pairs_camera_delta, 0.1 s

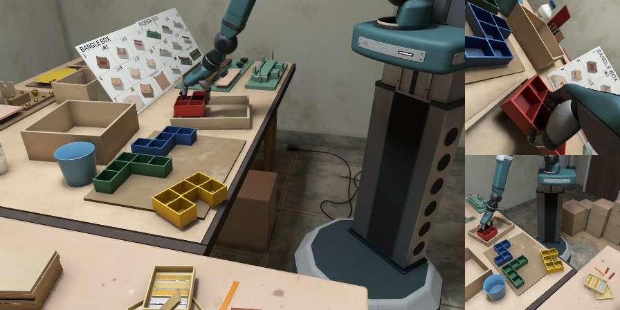R -123 -187 1326, 6 76 65, -100 3 5, 44, tips 15 17 124, 22 76 125, 4 76 125. Base. Camera 555, -3 -87 -49

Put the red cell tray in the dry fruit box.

position x=+1 y=+15 z=+8 rotation rx=+0.1 ry=+0.0 rz=+0.6 grip=-15 thumb thumb_x=+4 thumb_y=+42 thumb_z=-15 index index_x=-2 index_y=-29 index_z=-9 middle middle_x=+1 middle_y=-16 middle_z=-4 | base forward=+0 left=+0 turn_left=+0.0
